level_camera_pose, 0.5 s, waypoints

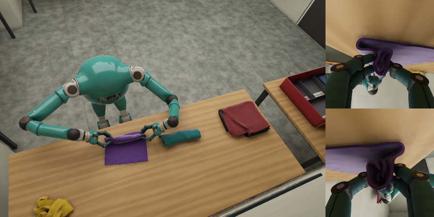R -247 1285 580, 80 59 15, -14 -6 99, 11, tips 0 -13 144, 12 17 146, -12 14 146. L -27 1285 623, -80 58 -15, 24 7 -97, 15, tips 0 16 145, 12 -17 147, -12 -15 146. Base. Camera 2130, 7 83 55, 100 -8 0
R438821395580559515486494599011t500500500i500500500m500500500 L493821406420558485524507403015t500500500i500500500m500500500 B500500500

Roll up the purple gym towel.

R432819399584551518496472596010i500498500m500499500 L487819411415550483534528410013t500499500i500501500m500501499
